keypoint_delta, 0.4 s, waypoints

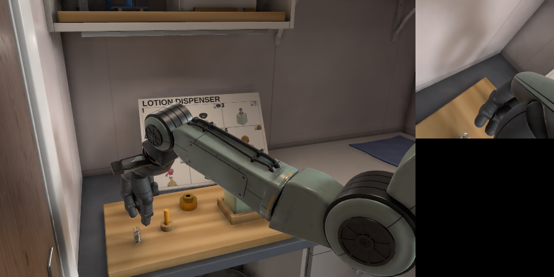R -152 400 625, 1 100 -1, -57 1 82, 24, tips 20 34 149, 31 78 150, 8 78 150, -13 48 79. Base. Camera 497, 0 34 94, 100 1 0

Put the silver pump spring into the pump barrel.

R489535493496500506500500498t500500500i500500500m500500500r500500501 B500500500
